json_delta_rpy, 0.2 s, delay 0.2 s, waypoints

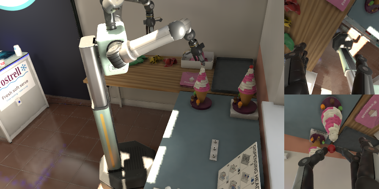R 635 -53 1143, 41 1 -91, -2 100 1, 17, tips 0 -18 144, 23 78 145, 0 16 146, -23 78 145. L 348 322 1243, 0 0 -100, 0 -100 0, 126, tips 0 76 145, 23 -74 147, 0 -74 147, -23 -74 147. Base. Camera 98 -1479 1902, 6 83 -55, 99 -13 -10

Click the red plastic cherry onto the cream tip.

{"right": {"position": {"x": 7.3, "y": 9.1, "z": 4.0}, "rotation": {"roll": 0.2, "pitch": -0.4, "yaw": 0.3}, "grip": 0.01, "thumb": {"thumb_x": 0.0, "thumb_y": 6.5, "thumb_z": -2.1}, "index": {"index_x": 0.0, "index_y": -0.4, "index_z": -0.8}, "middle": {"middle_x": 0.0, "middle_y": -10.6, "middle_z": -3.5}, "ring": {"ring_x": 0.0, "ring_y": 0.5, "ring_z": 0.2}}, "left": {"position": {"x": -0.7, "y": -0.8, "z": 0.8}, "rotation": {"roll": 0.1, "pitch": -0.2, "yaw": 0.0}}, "base": {"forward": 0.1, "left": -0.1, "turn_left": 0.0}}
